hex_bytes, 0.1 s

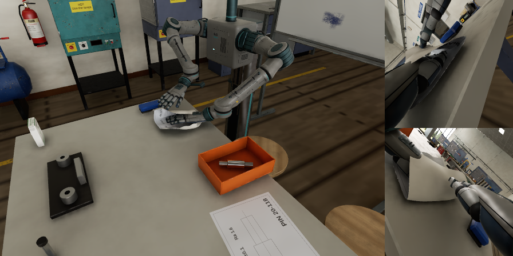R -98 607 990, -23 94 -27, -48 -35 -81, 26, tips 56 104 74, 27 140 92, 5 150 97, -18 142 92, -39 120 81. L -42 660 893, -38 92 -3, 91 37 -20, 25, tips 50 -105 74, 27 -141 92, 4 -150 97, -17 -141 93, -39 -120 81. Camera 1492, -1 59 81, 100 2 0

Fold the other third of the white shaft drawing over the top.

80684082083D8077F0B69800800800800800800800800800800800800800800800800800800800800800B648008008008067F27F0800800800800800800800800800
